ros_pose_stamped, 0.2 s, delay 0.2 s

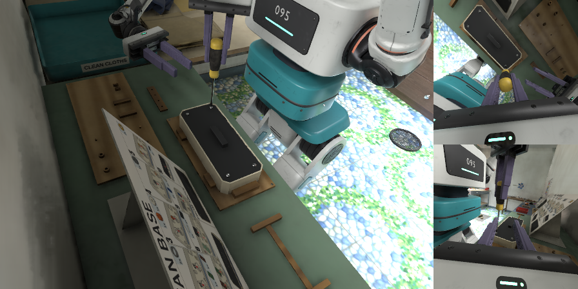R 352 -123 145, -25 97 -7, 97 25 0, 44. L 301 -39 210, -2 -1 -100, 77 -64 0, 29. Base. Camera 672 467 583, -42 -52 -74, -83 55 9
right_pose: {position: {x: 0.3524, y: -0.1233, z: 0.1446}, orientation: {x: -0.448, y: -0.579, z: -0.417, w: 0.540}}
right_gripper: {position: 0.0442}
left_pose: {position: {x: 0.3005, y: -0.0391, z: 0.2099}, orientation: {x: 0.905, y: 0.425, z: -0.010, w: 0.003}}
left_gripper: {position: 0.0288}
base: {forward: 0.0000, left: 0.0000, turn_left: 0.000}

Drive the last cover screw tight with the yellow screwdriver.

right_pose: {position: {x: 0.3526, y: -0.1233, z: 0.1445}, orientation: {x: -0.448, y: -0.579, z: -0.417, w: 0.539}}
right_gripper: {position: 0.0438}
left_pose: {position: {x: 0.3003, y: -0.0392, z: 0.2037}, orientation: {x: 0.905, y: 0.425, z: -0.010, w: 0.002}}
left_gripper: {position: 0.0003}
base: {forward: 0.0000, left: 0.0001, turn_left: 0.000}
